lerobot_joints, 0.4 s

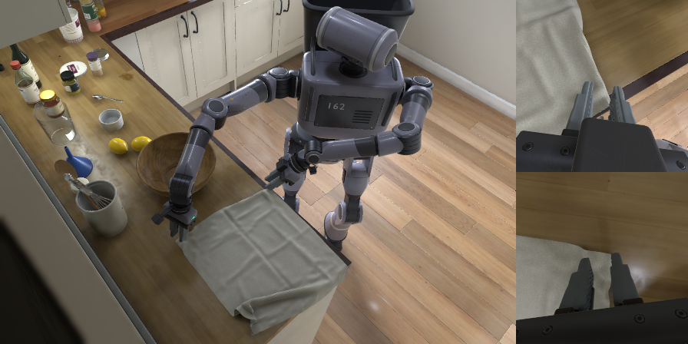R joints 99 48 -113 42 -80 71 20, 590 -542 59, 22 -13 -97, -45 -89 1, 24. L joints 99 -15 -106 78 -85 34 -168, 362 -260 66, 7 -65 -76, -99 -12 0, 24. Torso joints 387. Camera 1218 -272 1193, -62 -2 -78, -7 100 2
{"right_j1.pos": 99.4, "right_j2.pos": 47.7, "right_j3.pos": -113.1, "right_j4.pos": 42.2, "right_j5.pos": -79.6, "right_j6.pos": 70.7, "right_j7.pos": 20.3, "right_grip.pos": 26, "left_j1.pos": 99.0, "left_j2.pos": -15.4, "left_j3.pos": -105.6, "left_j4.pos": 77.8, "left_j5.pos": -85.1, "left_j6.pos": 34.4, "left_j7.pos": -168.0, "left_grip.pos": 25, "t1.pos": 387.5}

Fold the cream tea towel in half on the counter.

{"right_j1.pos": 96.9, "right_j2.pos": 46.8, "right_j3.pos": -112.7, "right_j4.pos": 40.5, "right_j5.pos": -79.1, "right_j6.pos": 68.8, "right_j7.pos": 19.7, "right_grip.pos": 26, "left_j1.pos": 97.8, "left_j2.pos": -15.4, "left_j3.pos": -107.0, "left_j4.pos": 76.0, "left_j5.pos": -84.1, "left_j6.pos": 36.6, "left_j7.pos": -169.5, "left_grip.pos": 25, "t1.pos": 387.4}
